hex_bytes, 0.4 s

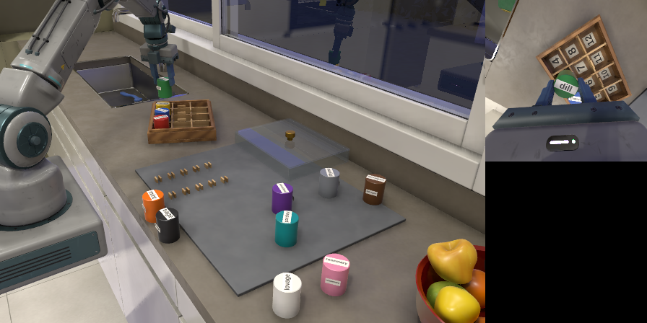R -257 417 1374, 6 99 16, 95 0 -32, 45. Base. Camera 563, 0 46 89, 100 0 0

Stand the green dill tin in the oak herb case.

99169F8AE8108097D0ADF800800800
